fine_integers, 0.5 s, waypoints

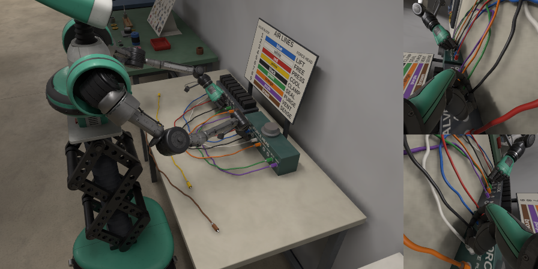R 611 -112 38, 50 -7 -87, 2 100 -7, 0, tips 17 35 107, 19 55 109, 7 45 64, -10 42 57, -21 41 52. L 614 173 31, 51 -5 -86, 1 100 -5, 0, tips 18 -36 106, 19 -54 109, 7 -45 65, -10 -43 57, -21 -41 52. Base. Camera 6 -1169 982, 27 74 -61, 94 -35 0
61125,-11219,3842,-17,26208,-999,0,1722,3507,10687,1891,5528,10861,671,4479,6360,-1005,4217,5720,-2134,4091,5193,61352,17339,3131,-32,26001,-761,0,1752,-3643,10636,1942,-5426,10873,668,-4467,6477,-975,-4272,5689,-2131,-4116,5207,0,0,0

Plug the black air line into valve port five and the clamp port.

62147,-11322,3966,-8,26180,-1016,0,1819,4236,10345,1997,4922,10540,669,4477,6330,-1019,4224,5709,-2152,4188,5106,62408,17524,3454,-55,25983,-738,0,1812,-4277,10377,1984,-4773,10513,668,-4467,6377,-1075,-4272,5689,-2133,-4130,5195,-42,2,1
